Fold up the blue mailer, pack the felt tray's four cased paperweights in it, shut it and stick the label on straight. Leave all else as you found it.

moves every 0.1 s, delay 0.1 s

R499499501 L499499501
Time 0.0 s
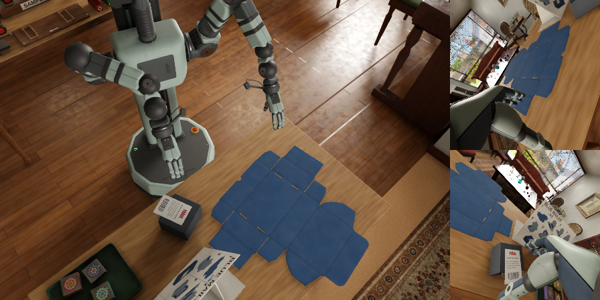C558 R464753401500600500538500408081t513490603i518589604m503589605r489590602e395688454 L551780469500600500462500592081t513510603i518411604m503411605r489410602e511679525

B503500504
B511501515
B522502529
B532503542
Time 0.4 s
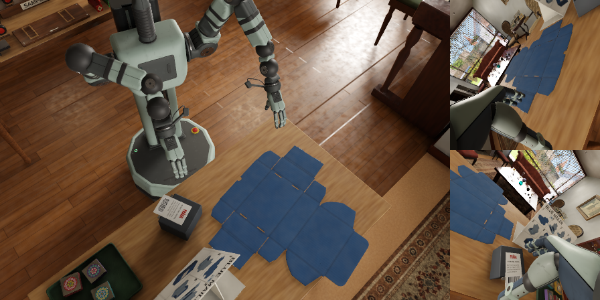C558 R469752400500600500541500409081t513490603i518589604m503589605r489590602e397688452 L554780471500600500459500591081t513510603i518411604m503411605r489410602e513679525

B540504553
B547505562
B551505567
R499499502 B552506569
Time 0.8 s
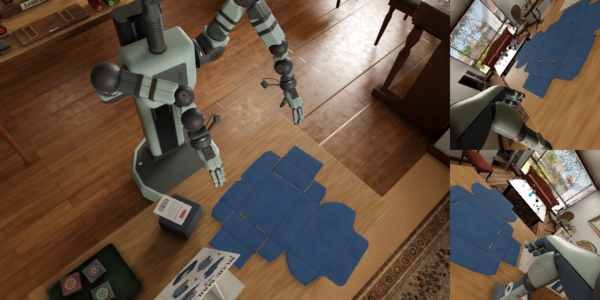C558 R501753393500600500556500417081t513490603i518589604m503589605r489590602e419688434 L573780476500600500444500583081t513510603i518411604m503411605r489410602e522679524

B550506567
B546505562
R498498502 B541504554
B533504544
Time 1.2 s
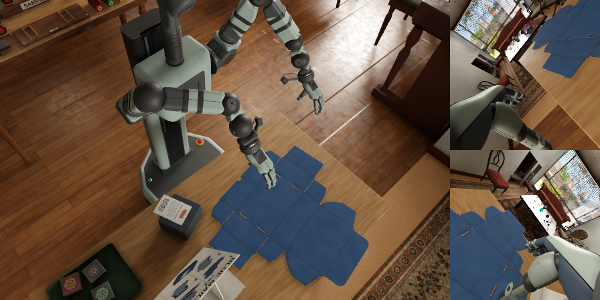C558 R539753392499600500571500429081t513490603i518589604m503589605r489590602e451688416 L593780488500600500429500571081t513510603i518411604m503411605r489410602e533679525

B523502531
B512501516
hold
hold
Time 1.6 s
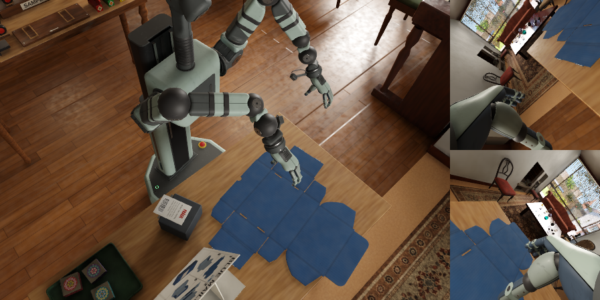C558 R554753394499600500576500435081t513490603i518589604m503589605r489590602e467688410 L601781494500600500424500565081t513510603i518411604m503411605r489410602e539679526

hold
hold
hold
Rm500499500
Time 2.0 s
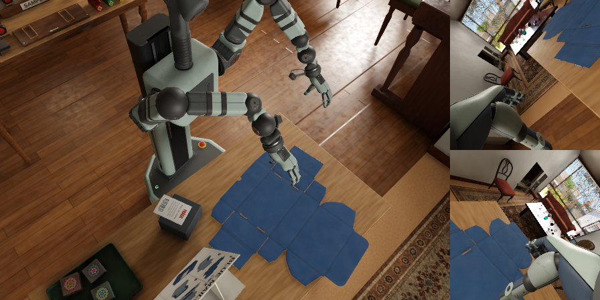C558 R553753394500600500576500435081t513490603i518589604m503589605r489590602e468688410 L600780494500600500424500565081t513510603i518411604m503411605r489410602e539679526

Ri498500500m500487500r500493501
R497498501i497500500m500460488r500468497
Ri496500500m501454471r501447475
Ri497500500m502465461r502455458
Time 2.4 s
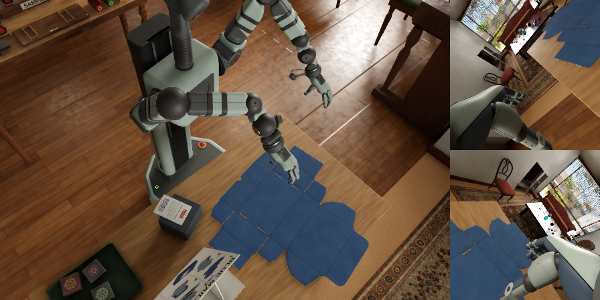C558 R553753394500600500576500435073t513490603i515589604m503561600r490568602e468688410 L600780494500600500424500565081t513510603i518411604m503411605r489410602e539679526

Rm502485470r501478462 L499499500
Rr501495480
Rm500499495r501499493
Rm500500498r500500495
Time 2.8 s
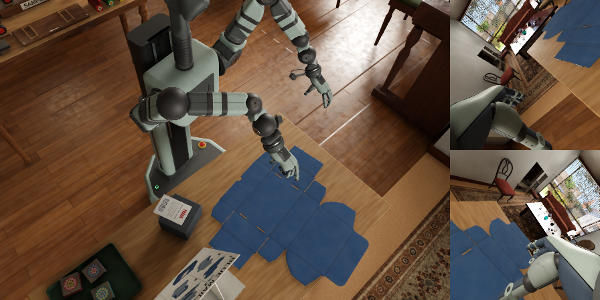C558 R553753394500600500576500435061t513489603i513589604m505537564r491533560e468688410 L600780494500600500424500565081t513510603i518411604m503411605r489410602e539679526

R493501501t500503501i500497501r500501496 L497499493500502500500e501501490
R483505502500499499500t500507501i500494501 L495499481500506500500e501501478
R476509503t500509499i499491498 L493500473500509500500
R474510503499499499500t500510494i500490493 L492500470500510499500
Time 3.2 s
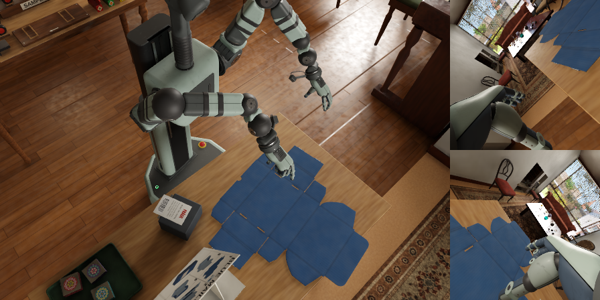C558 R549754395500600500577499436053t513494604i513584605m505537563r491534556e465687408 L599780489500600500428500569081t513510603i518411604m503411605r489410602e539679522

R476510504499499499500t500510489i500490489 L493500470500510499500
R478510505499499499500t500510488i500491489 L493501471500509500500
R479512505t500508495i500495498 L492501471500509500500
R479513506500499499500t500512498i501489498m500500498r500500498 L491501471500510500500
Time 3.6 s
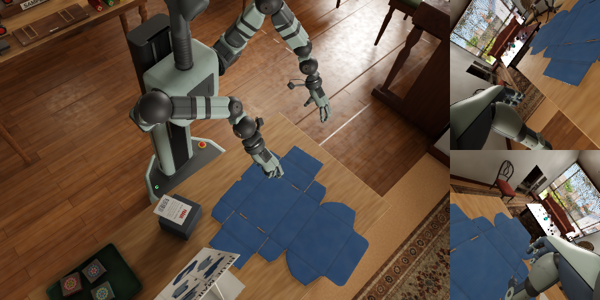C558 R539759396502600498578497437033t513508593i513570593m505537563r492534556e457686405 L596781476500600501439500579081t513510603i518411604m503411605r489410602e540680516

R480513507500498499500t500500498i500499498m500499500r501500500 L491500471499510500500
R481514507t500500497i500500497m500500501r500500501 L491501471499510500500
R484515508499499500500m500500501r500500501 L491502471500510500500
R487515509499499499500 L490502472500510500500
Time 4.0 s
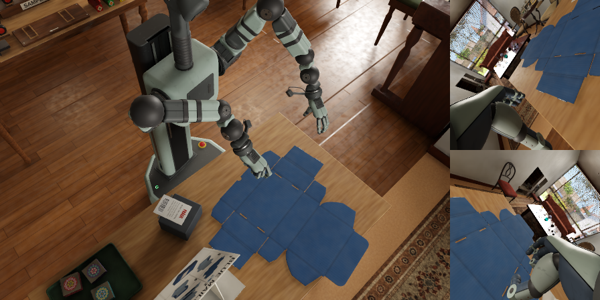C558 R531766399503600498579496438028t513512591i513567592m505536563r492534556e451687402 L592782463500600500451500587081t513510603i518411604m503411605r489410602e541682510

R489516510499499499500 L489502471500510499500
R491517511499499499500 L488503471500511500500
R493518512499499498500 L488503471500511500500
R494519513499499498500 L488503471499511500500
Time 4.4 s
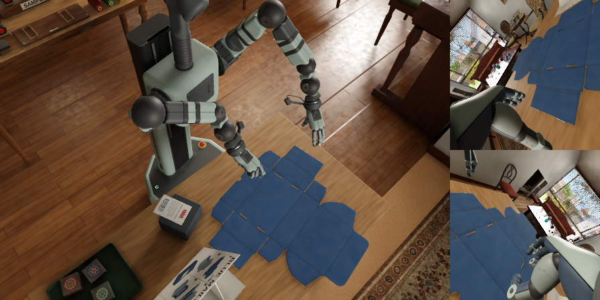C558 R527773403505600496580494440028t513512590i513567592m505537563r492534556e452687402 L588783450500600501466499594081t513510603i518411604m503411605r489410602e542685503

R494520513499499498500 L487504470499511500500
R495520513e519506501 L487504470500512500500
R496520513499499499500 L485504469500513500500
R496521512499499498500 L484505468500513500500
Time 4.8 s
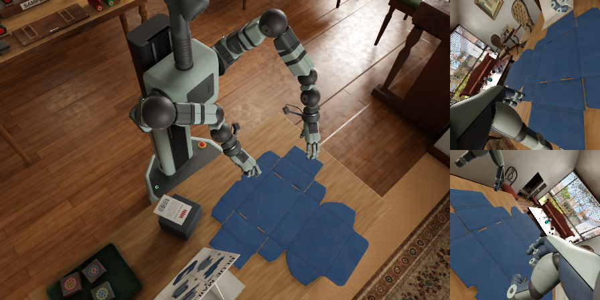C558 R526782409507600495580491441028t513512590i513567592m505537563r492534556e459689402 L582785436500600500483500599081t513510603i518411604m503411605r489410602e543688497

R497521511499499498500 L483506468499513500500
R498521511499499498500 L482507468499514500500
R498520510 L482508469500514499500
R498517509499500499500 L482509470500513500500
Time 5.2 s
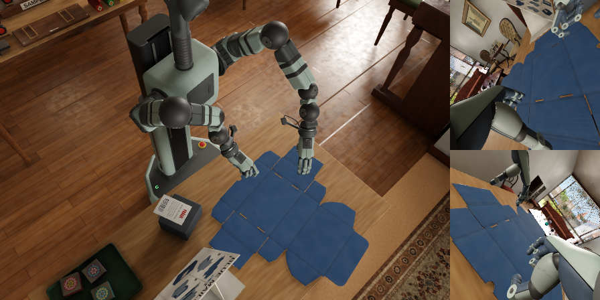C558 R525791414510599494581488442028t513512590i513567592m505537563r492534556e469692405 L575788422500600500504500600081t513510603i518411604m503411605r489410602e545694489

R499514508498500499500 L482509471500512500500
R500512508499499499500 L484510474499512500500
R500507505 L485510477499512500500
R499503502 L486511479500512500500
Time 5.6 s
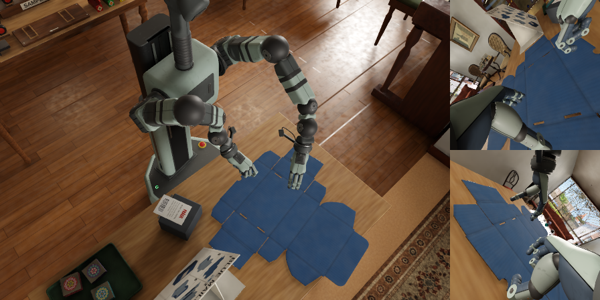C558 R525797417511599492581487443028t513512590i513567592m505537563r492534556e479695410 L568793410500600500522500597081t513510603i518411604m503411605r489410602e546702481

L487511482500511500500
L489511486499509500500
L491512489499507500500
L492514492500505500500
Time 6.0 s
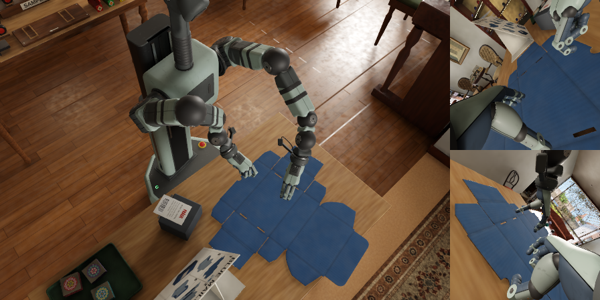C558 R525798417511599492581486443028t513512590i513567592m505537563r492534556e480696410 L563798402500600500537500593081t513510603i518411604m503411605r489410602e547710475

L493515495500504500500
L495513496500503499500
L497509498
hold
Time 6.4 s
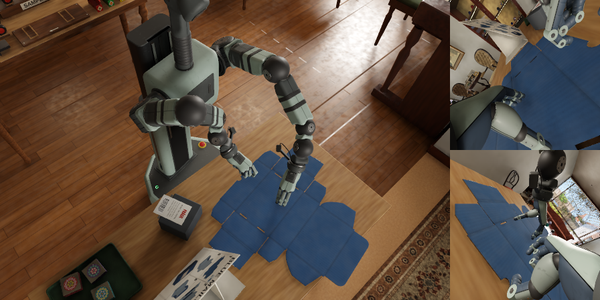C558 R525798417511599492581486443028t513512590i513567592m505537563r492534556e480696410 L560804400501600500542499591081t513510603i518411604m503411605r489410602e547716472

hold
L499499501
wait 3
R499499501 L499499501
hold
L499499502
hold
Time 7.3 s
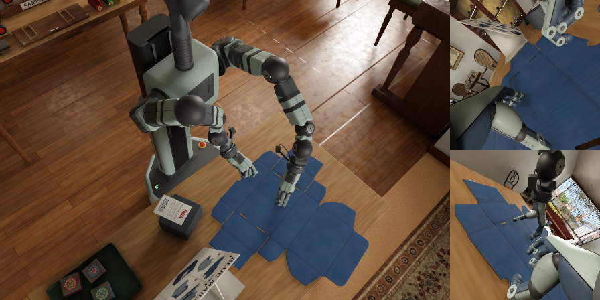C558 R525798417511599492581486443028t513512590i513567592m505537563r492534556e479695410 L560804400501600500542499591081t513510603i518411604m503411605r489410602e547716472

hold
L499501500499500501500
L499504501498500501500
L499504501
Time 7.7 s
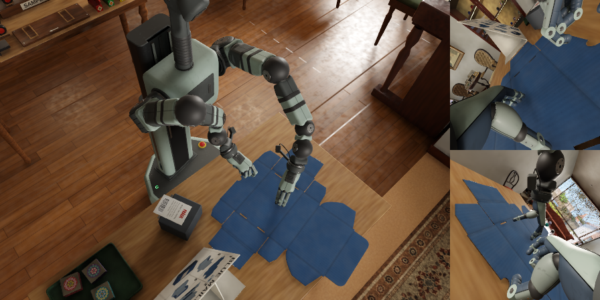C558 R525798417511599492581486443028t513512590i513567592m505537563r492534556e479695410 L560805400500600500542500591081t513510603i518411604m503411605r489410602e548716472

L500502501
L499501500
L499501501
hold
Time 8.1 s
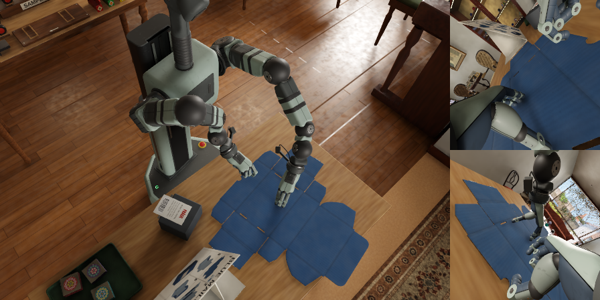C558 R525798417511599492581486443028t513512590i513567592m505537563r492534556e479695410 L560806400500600498542502591081t513510603i518411604m503411605r489410602e548717472

hold
L503500505
L506500510
L509500513
L509500513
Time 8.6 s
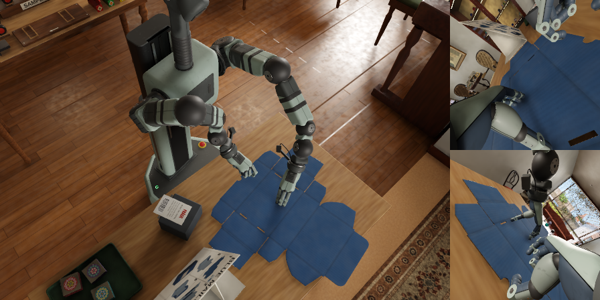C558 R525798417511599492581486443028t513512590i513567592m505537563r492534556e479695410 L561806402500600498542502591081t513510603i518411604m503409605r489410602e549717473

L509500512
L509501512m500502501
L509501512
L510500513m500503501
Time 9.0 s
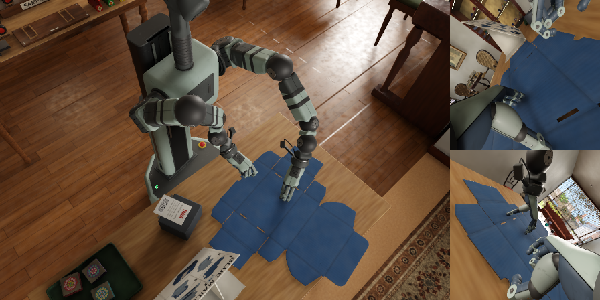C558 R525798417511599492581486443028t513512590i513567592m505537563r492534556e479695410 L566806406500600498542502591081t513510603i518411604m503409605r489410602e551716475

L510500514
L509501513t500501500m500504501
L508501512
L508501512
